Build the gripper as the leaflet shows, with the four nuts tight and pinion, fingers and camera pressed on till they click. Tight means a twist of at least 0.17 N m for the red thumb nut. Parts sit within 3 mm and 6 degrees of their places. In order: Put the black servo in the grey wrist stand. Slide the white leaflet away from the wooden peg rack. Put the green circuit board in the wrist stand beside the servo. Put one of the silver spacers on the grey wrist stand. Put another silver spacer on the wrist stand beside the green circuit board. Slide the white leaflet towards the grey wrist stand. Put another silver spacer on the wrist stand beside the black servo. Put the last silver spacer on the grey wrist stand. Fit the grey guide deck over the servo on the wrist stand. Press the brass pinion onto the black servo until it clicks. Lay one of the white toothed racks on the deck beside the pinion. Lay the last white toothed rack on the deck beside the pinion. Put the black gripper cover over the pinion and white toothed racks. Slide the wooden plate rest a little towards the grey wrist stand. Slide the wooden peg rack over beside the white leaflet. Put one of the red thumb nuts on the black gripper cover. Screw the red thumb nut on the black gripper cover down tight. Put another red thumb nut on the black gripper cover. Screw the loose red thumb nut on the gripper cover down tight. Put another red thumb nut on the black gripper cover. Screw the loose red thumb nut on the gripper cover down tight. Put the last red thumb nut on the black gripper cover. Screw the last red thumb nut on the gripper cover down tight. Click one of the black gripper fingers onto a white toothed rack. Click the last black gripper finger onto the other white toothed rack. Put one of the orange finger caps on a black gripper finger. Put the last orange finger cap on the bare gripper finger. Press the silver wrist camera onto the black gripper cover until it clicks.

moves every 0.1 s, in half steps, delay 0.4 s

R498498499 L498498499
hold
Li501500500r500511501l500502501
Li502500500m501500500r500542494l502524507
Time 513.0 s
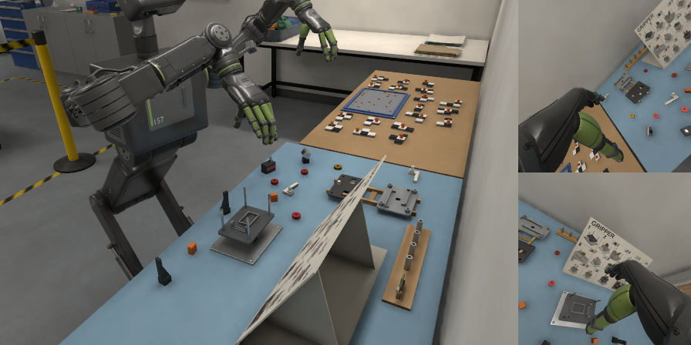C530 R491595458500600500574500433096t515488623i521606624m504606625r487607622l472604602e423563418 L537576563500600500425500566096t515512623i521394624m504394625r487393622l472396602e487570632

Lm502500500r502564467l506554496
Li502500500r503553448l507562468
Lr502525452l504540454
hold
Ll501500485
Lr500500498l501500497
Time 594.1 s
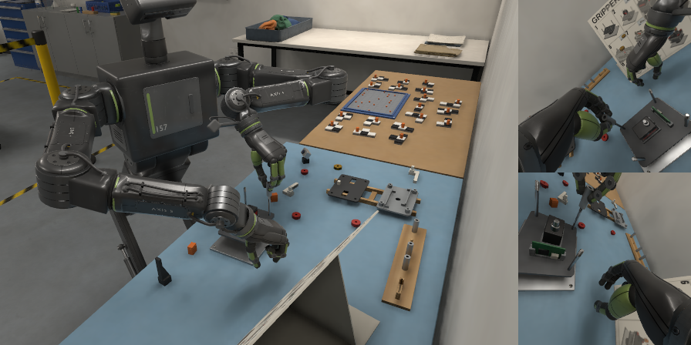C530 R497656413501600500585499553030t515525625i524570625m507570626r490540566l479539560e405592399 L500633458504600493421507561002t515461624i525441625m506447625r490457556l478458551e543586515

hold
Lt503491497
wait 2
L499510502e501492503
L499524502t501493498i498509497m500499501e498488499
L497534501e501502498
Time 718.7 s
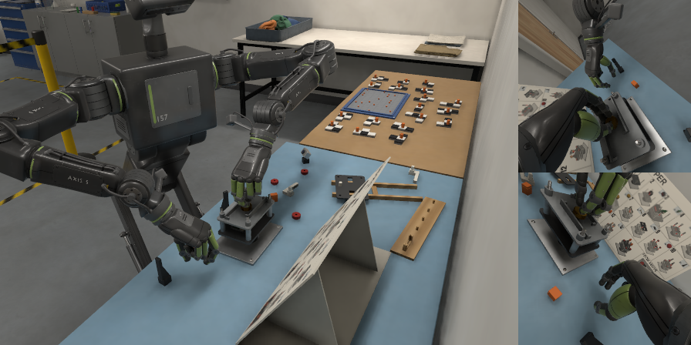C530 R458656415501600500600499494031t515524625i524570625m506569625r490540566l479539559e362582416 L486638449501600498547501589005t515463625i524443625m506443626r490460566l479461560e537571532

hold
L499502502l500500499
L499508502
L499512502e497502495
L501514503e497500495
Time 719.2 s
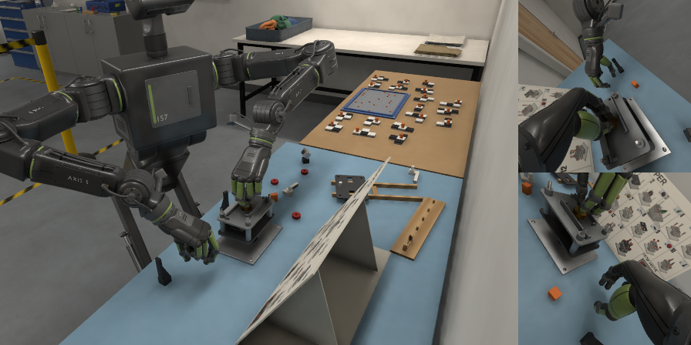C530 R458656415501600500600499494031t515524625i524570625m506569625r490540566l479539559e362582416 L486638449501600498547501589003t515462624i524444625m506444626r490460566l479461560e537571532

L501520504
L501522504
L501522504i500499501
hold
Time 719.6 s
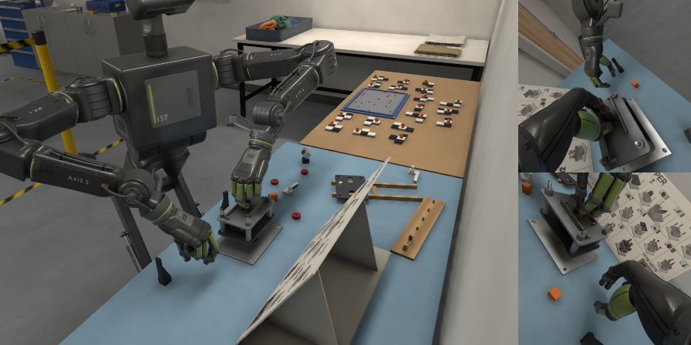C530 R457655416501600500600499494031t515524625i524570625m506569625r490540566l479539559e362583416 L486639449501600498546502589003t515462624i524445625m506444625r490460566l478461559e537571531

Lt501499500
Li500498501
L503520505
L503506505i500497501
L503490505
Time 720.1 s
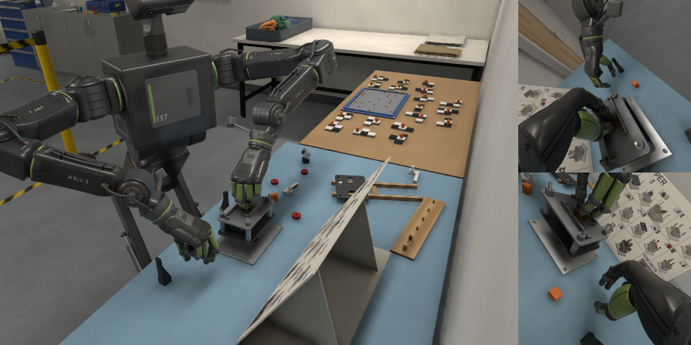C530 R457655416501600500600499494031t515524625i524570625m506569625r490540566l479539559e362583416 L486639449501600497546502589003t514463624i523446625m506444625r490460566l478461559e537571531

L501474503i501497500
L499462504i500499500
L498474506i500501499
L499488504
hold
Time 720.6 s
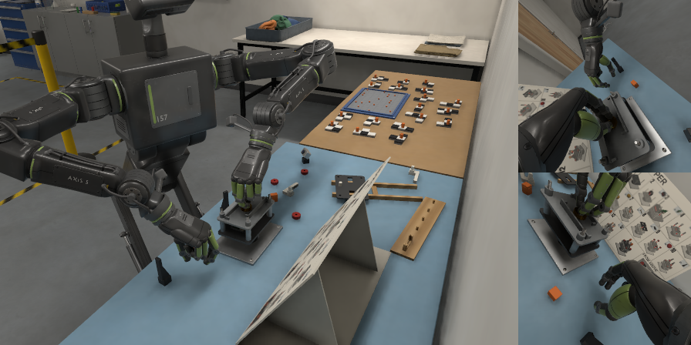C530 R458656415501600500600499494031t515524625i524570625m506569625r490540566l479539559e362583416 L486638449501600499547501589003t515462624i523443626m506444626r490460566l478461559e537570532

hold
hold
hold
Lt499502500i500498501m500501499
